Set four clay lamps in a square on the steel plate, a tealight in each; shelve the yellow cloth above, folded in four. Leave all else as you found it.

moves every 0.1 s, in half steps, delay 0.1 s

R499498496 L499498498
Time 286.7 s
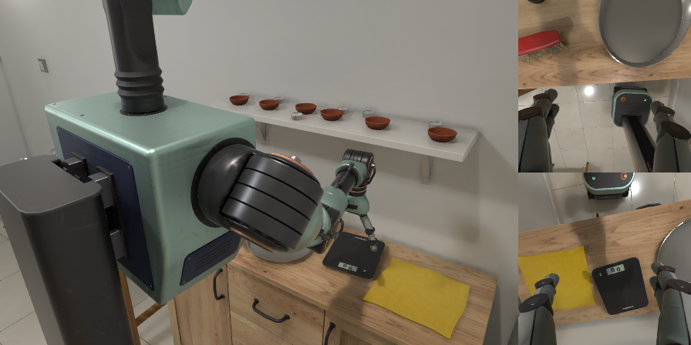C526 R563664477500600500427500569126t500425646i512574647m488574647e524608408 L468665519500600500572500431126t500575645i512426647m488426647e415631466

R499492496 L499492498
R499480496e504478501 L499480498e504482501
R501464498e504460501 L501462498e504464499
R501448498e504448501 L501448496e506452502
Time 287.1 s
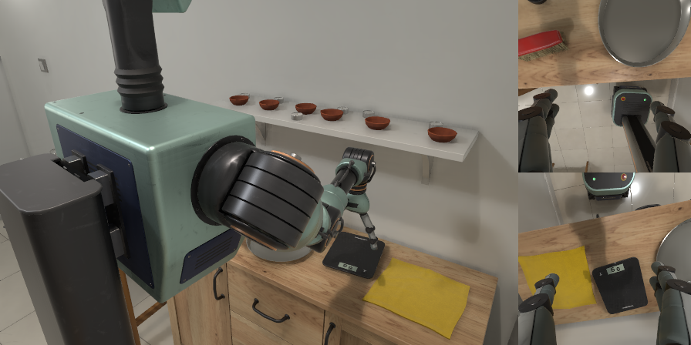C526 R563661477500600500427500569126t500425646i512574647m488574647e523607408 L468662520500600500572500431126t500575645i512426647m488426647e415630466

R499444496e503450503 L499444496e505454504
R499446496e503454503 L499446496e505456504
R499456496e504456501 L501454498e506458502
R499458496e504454501 L501458498e506458502
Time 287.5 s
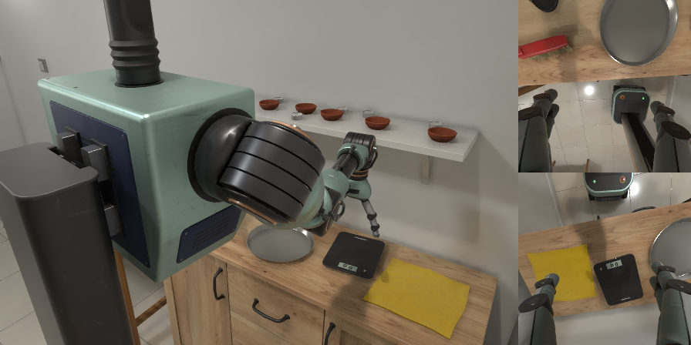C526 R563651477500600500427500569126t500425646i512574647m488574647e523598408 L468652519500600500572500431126t500575645i512426647m488426647e415621466

R499458496e504454501 L501458498e504456499
R499462496e504454501 L499462498e502458499
R499474496e506458502 L499472496e503464497
R499490496
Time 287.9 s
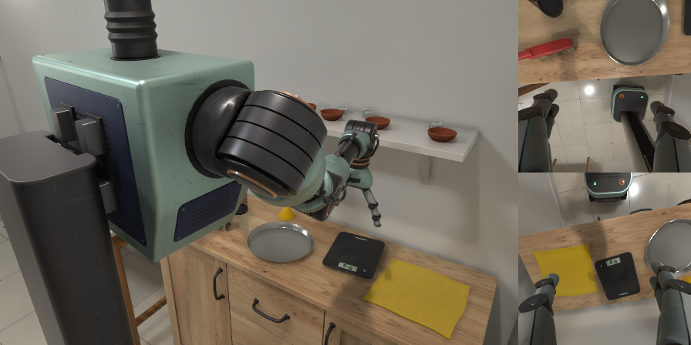C526 R563643477500600500427500569126t500425646i512574647m488574647e523589408 L468644520500600500572500431126t500575645i512426647m488426647e415612466

hold
hold
hold
hold
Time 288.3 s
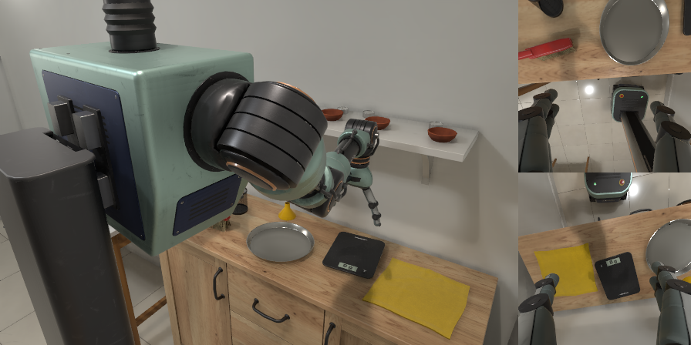C526 R563643477500600500427500569126t500425646i512574647m488574647e524586408 L468644519500600500572500431126t500575645i512426647m488426647e415610466

R506484493502500499500t500507500i500493500m500493500
R515474490503500497500t500512500i500488500m500488500
R527462487506500495500t500511500i500489500m500489500
R534452483508500494500t500509499i500490499m500490499
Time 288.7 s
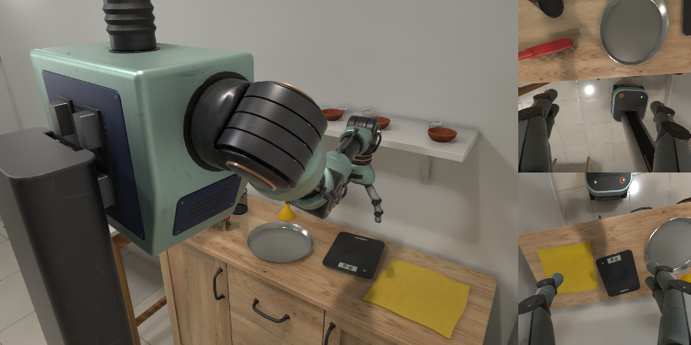C526 R565639477502600502427500569114t500434646i512565647m488565647e524587408 L468643519500600500572500431126t500575645i512426647m488426647e415610466

R537438480511500491500t500507500i500496500m500496500 L501498498
R540426476512500489500t500506500i500496500m500496500
R541420474512500487500t500498501i500497500m500497500
R541414473515500486500t500509502i500488501m500488501
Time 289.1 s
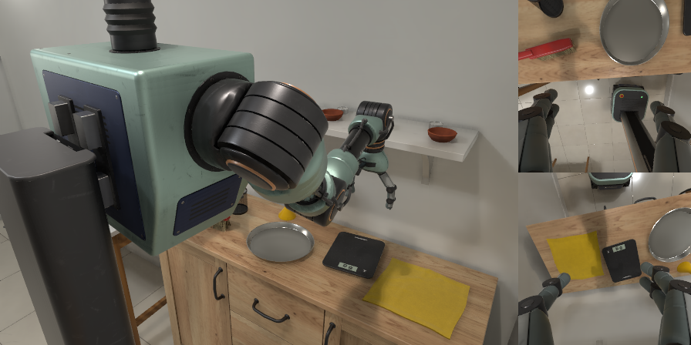C526 R573627473508599509427499569099t500442646i512558647m488558647e524590405 L468644519500600500572500431126t500575645i512426647m488426647e415610466

R539414472517502484500t500501500i500498500m500498500
R538414470517502484500t500507500i500495500m500495500
R536414469518500482500t500498498i500504499m500504499
R536412469518500482500
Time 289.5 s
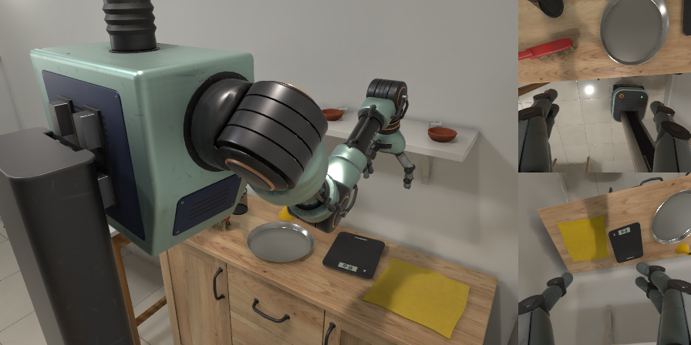C526 R581609468519596521428499569089t500446647i512552647m488552647e526592403 L468643519500600500572500431126t500575645i512426647m488426647e415610466

R534412470520500481500
R532412468520502481500
R529418467518502482500
R527418466518500482500
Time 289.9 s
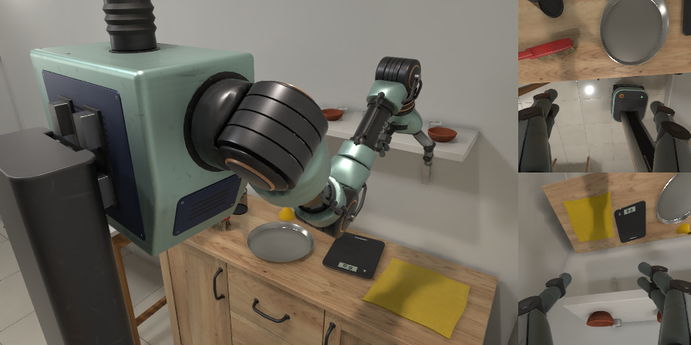C526 R589592463531589534428499569094t500444645i512555646m488555646e529593400 L468643519500600500572500431126t500575645i512426647m488426647e415610466

R524424467518500482500
R519436470515500486500
R516442475514502487500
R513448479512502489500
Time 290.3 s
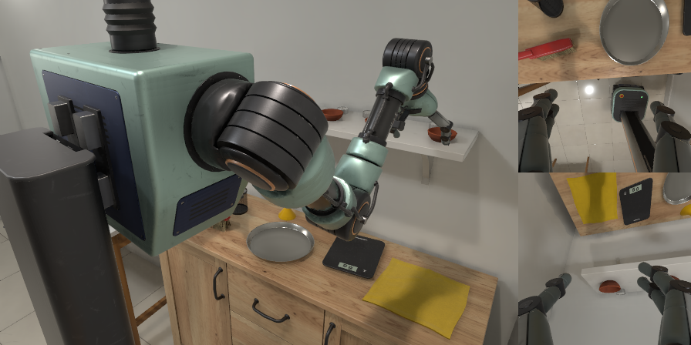C526 R594577457541580543428499569095t500443645i512555646m488555646e534593398 L468643519500600500572500431126t500575645i512426647m488426647e415610466

R509458482511500491500
R507464483509500492500
R506474487506500493500
R503480488504500495500
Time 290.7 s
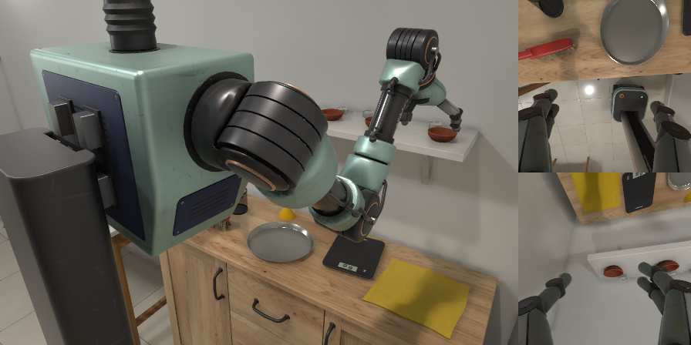C526 R596569454546574549428499570095t500443645i512555646m488555646e537592396 L468643519500600500572500431126t500575645i512426647m488426647e415610466

R502490492503500497500
hold
hold
R499498498
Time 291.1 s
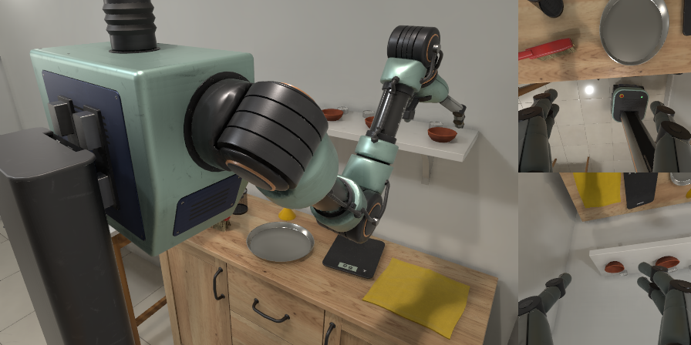C526 R596568453548572550428499570095t500443645i512555646m488555646e538592395 L468643519500600500572500431126t500575645i512426647m488426647e415610466

hold
hold
R497496495
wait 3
B501503502
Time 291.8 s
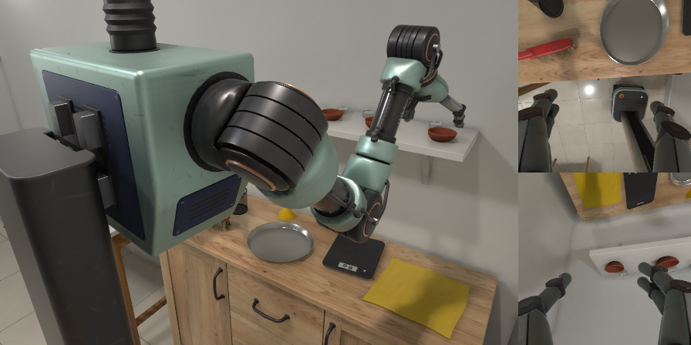C526 R596567453548572550428499570095t500443645i512555646m488555646e538592395 L468643519500600500572500431126t500575645i512426647m488426647e415610466

B505510509
B510521518
B515533528
B519544537
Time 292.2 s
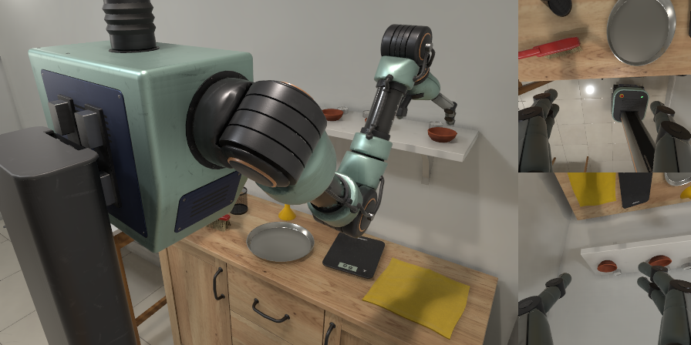C526 R592567461546572552426498567095t500443645i512555646m488555646e536592401 L462643524499600501575501434126t500575645i512426647m488426647e412610469

B523552544
B525559549
B527563553
B527564555
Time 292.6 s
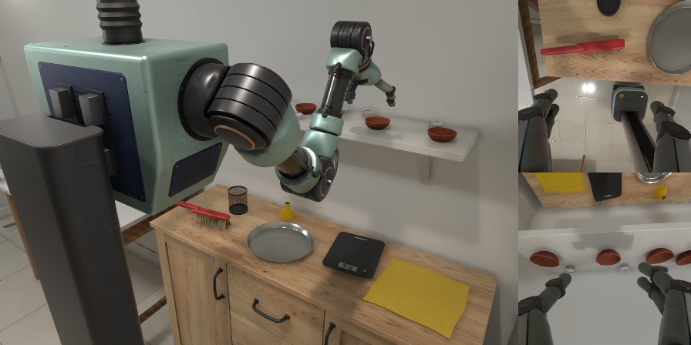C526 R569568503539573557418499557095t500443645i512555646m488555646e523592432 L432644548500600500582500443126t500575645i512426647m488426647e392610484

B527563554
B525561551
B523554546
B520546540
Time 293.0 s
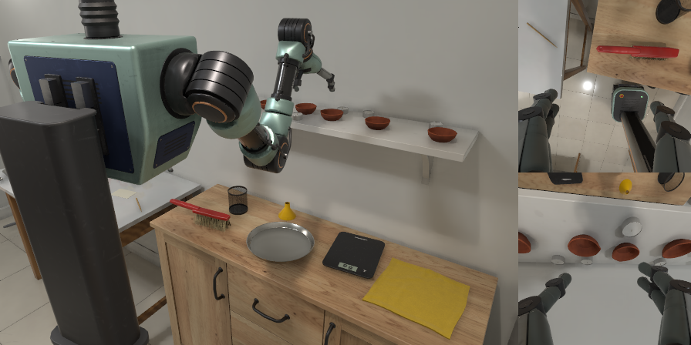C526 R536567545530573562410499545095t500443645i512555646m488555646e502592467 L394644568500600500590500456126t500575645i512426647m488426647e364610499

B516536532
B511525522
B507515513
hold
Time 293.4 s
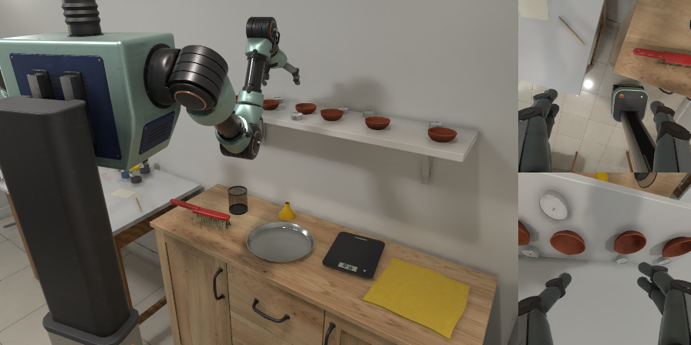C526 R515567565525573564407500537095t500443645i512555646m488555646e486592488 L371644577500600500593500464126t500575645i512426647m488426647e345610506

hold
hold
hold
hold
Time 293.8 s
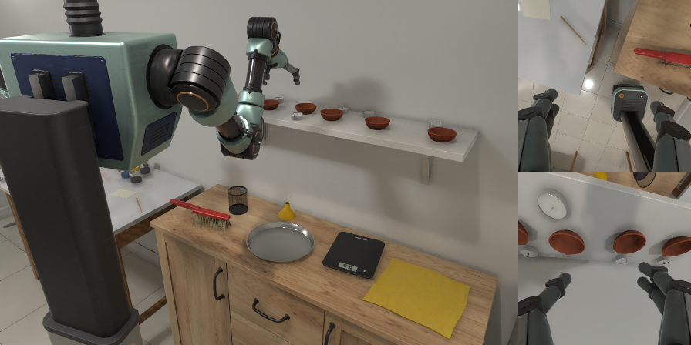C526 R516567565525572564407499537095t500443645i512555646m488555646e485592489 L372643577500600500593501464126t500575645i512426647m488426647e344610507

hold
hold
hold
hold
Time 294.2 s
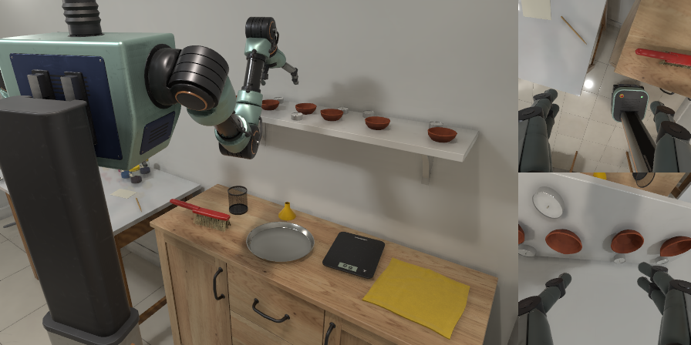C526 R515567566525573564407499537095t500443645i512555646m488555646e484592490 L371644577500600500593500464126t500575645i512426647m488426647e344610507

R497502503498502501500
R487508515495502503500
R477514529493502504500
R473520536491504504500
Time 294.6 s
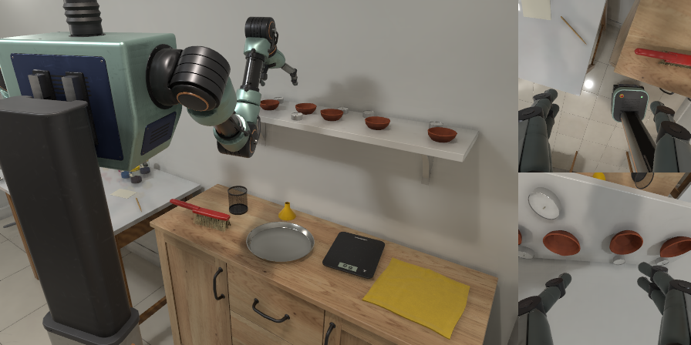C526 R514569568524574562407499537095t500443645i512555646m488555646e482591491 L372643577500600500593501464126t500575645i512426647m488426647e344610507

R472526540488506505500
R476530539488506505500
R482534532488506505500
R489532524488504505500
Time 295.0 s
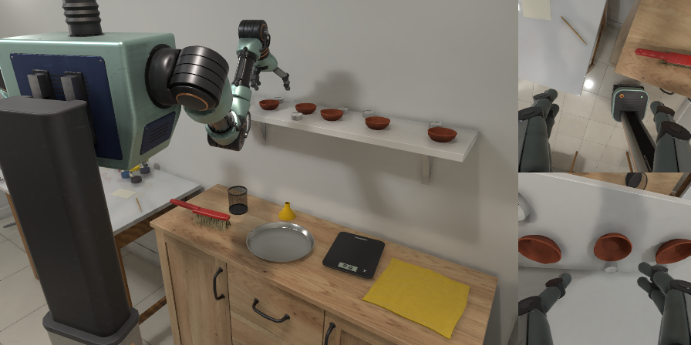C526 R508575576524580555409499541095t500443645i512555646m488555646e476588495 L371644577500600500593500464126t500575645i512426647m488426647e344610507

R493530517490504505500
R495526511493504504500
R496520507495502503500
R499512504497502503500
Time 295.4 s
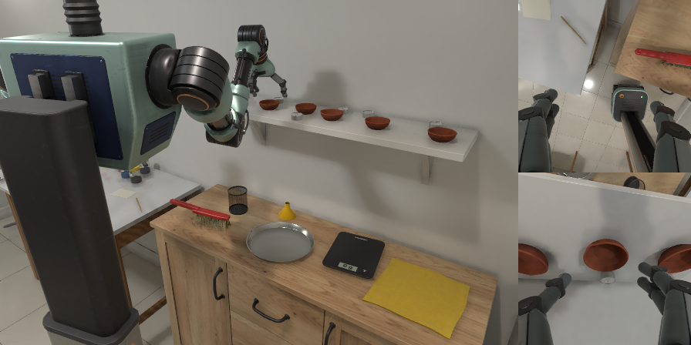C526 R507581580523585548410499544095t500443645i512555646m488555646e474586497 L371643577500600500593500464126t500575645i512426647m488426647e344610507

R500506500
hold
hold
hold
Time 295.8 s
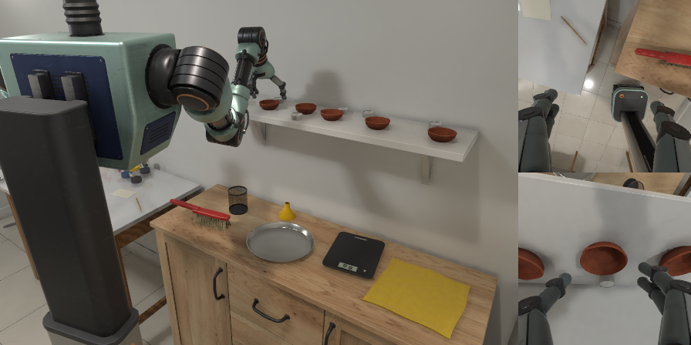C526 R506583581522585547410499545095t500443645i512555646m488555646e474585497 L371643577500600500593500464126t500575645i512426647m488426647e344610507

R501510496498500499500
R503522497
R502530499496500499500
R503528497498500501500
R501524496
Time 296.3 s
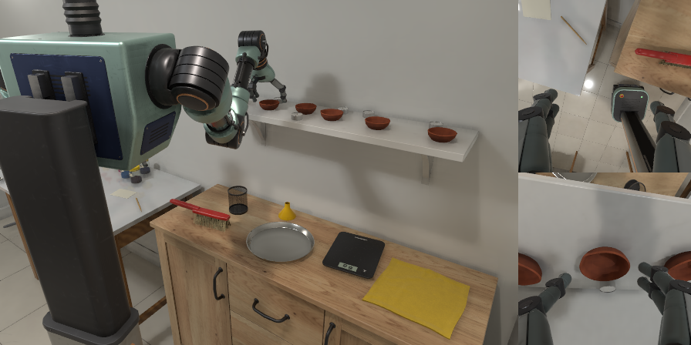C526 R507587581523586546410500545095t500443645i512555646m488555646e474587496 L371643577500600500593500464126t500575645i512426647m488426647e344610507

R501518496
R499508498
R499502498
hold
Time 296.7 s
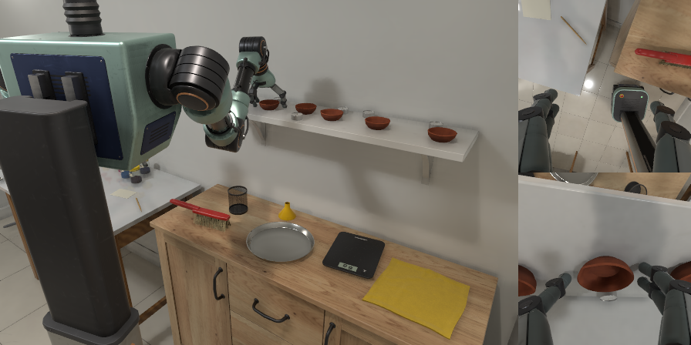C526 R507590581522586546410499545095t500443645i512555646m488555646e474588494 L371643577500600500593500464126t500575645i512426647m488426647e344610507

hold
R501500496498498499500t500507500i500494500m500494500
hold
hold
Ri500494500m500494500
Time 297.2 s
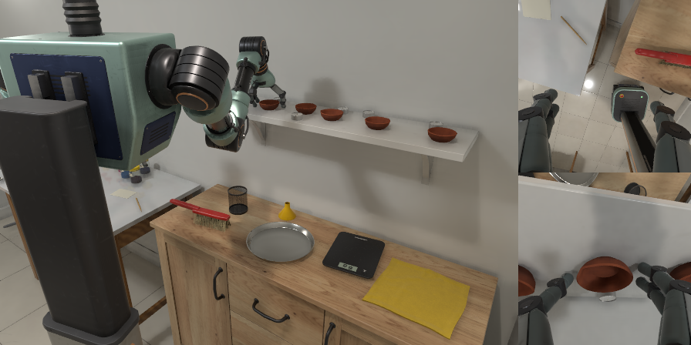C526 R507590581521587545410499544087t500448645i512553646m488552646e474588495 L371643577500600500593500464126t500575645i512426647m488426647e344610507

R503500497i500493500m500494500
hold
Rt500502500i500493501m500495500
Rt500503500i500493501m500495500
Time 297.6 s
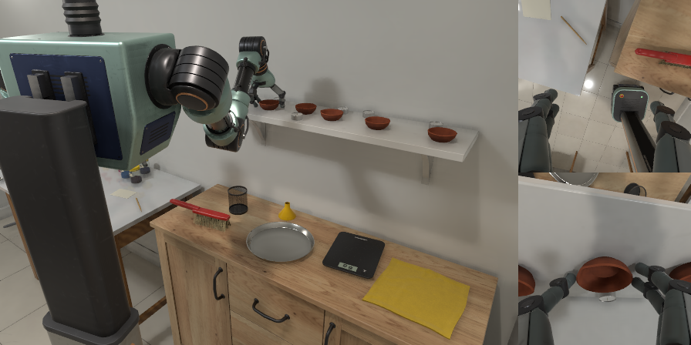C526 R506591581521587545410499544080t500450645i512549646m488545646e474588495 L371643577500600500593500464126t500575645i512426647m488426647e344610507

Rt500503500m500495500
Rt500503500m500495500
Rt500503500i500494500m500495500
Rt500504500m500495500
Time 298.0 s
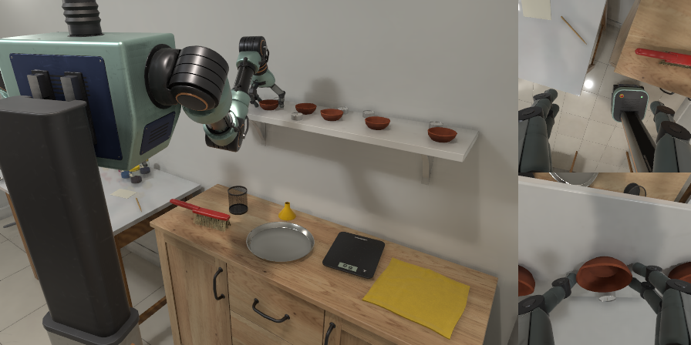C526 R506590581521587545410499544073t500453645i512547646m488540646e474588495 L371643577500600500593500464126t500575645i512426647m488426647e344610507

Rt500504500m500495500
Rt500500501i500494500m500500501
Rt500499500
hold
Ri500495501
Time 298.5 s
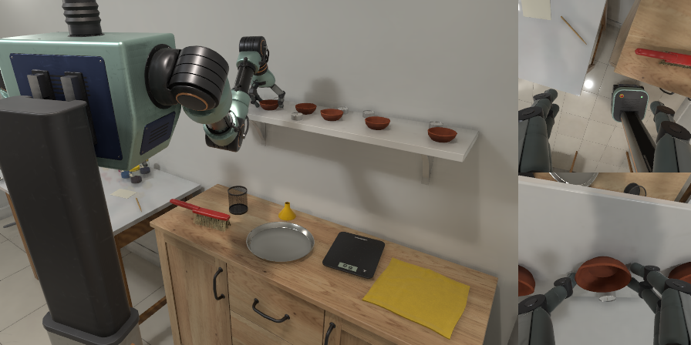C526 R506590581521587545410499544069t500454646i512543646m488539647e474588495 L371643577500600500593500464126t500575645i512426647m488426647e344610507

Ri500495500m500500499
hold
R503500497i500495500
R503496497i500495500
R501490496
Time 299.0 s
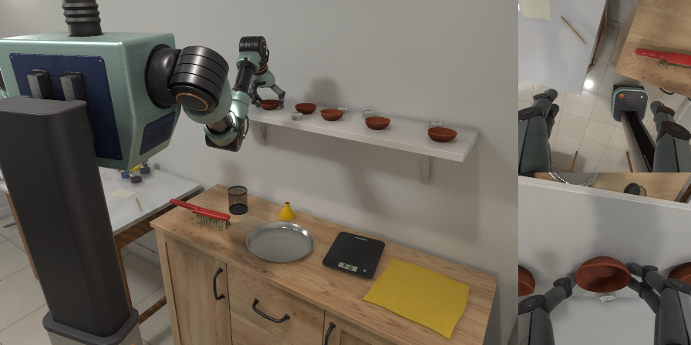C526 R506590581521587545410499544069t500454645i512541646m488539647e474588495 L371643577500600500593500464126t500575645i512426647m488426647e344610507

R499484496i500495500
R497478495i500495500
R497474495i500495500
R499474496t500502500i500500501m500499500
